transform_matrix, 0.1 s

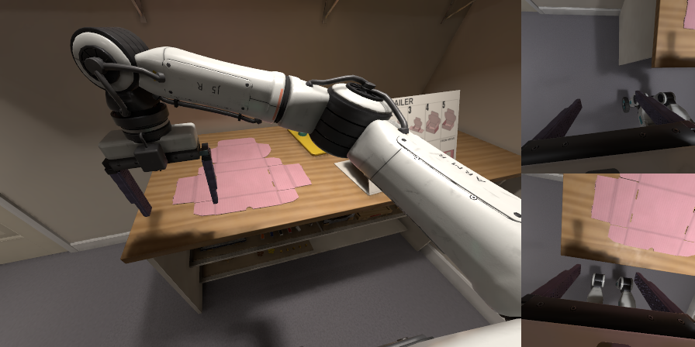R 432 84 970, 0 0 -100, 0 -100 0, 128. L 350 480 996, 4 -7 -100, 12 -99 7, 128. Base. Head -14 40. Camera 152 -21 1258, 74 -19 -65, -25 -97 0
right matrix: 1.000 0.000 0.000 0.432 0.000 -1.000 0.001 0.084 0.000 -0.001 -1.000 0.970; gripper: 0.128
left matrix: 0.992 0.120 0.040 0.350 0.122 -0.990 -0.070 0.480 0.031 0.074 -0.997 0.996; gripper: 0.128
base: 0.000 0.000 0.000
head: -0.249 0.701

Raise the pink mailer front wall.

right matrix: 1.000 0.000 0.000 0.432 0.000 -1.000 0.000 0.084 0.000 0.000 -1.000 0.969
left matrix: 0.984 0.170 0.061 0.352 0.176 -0.979 -0.107 0.479 0.041 0.116 -0.992 0.977
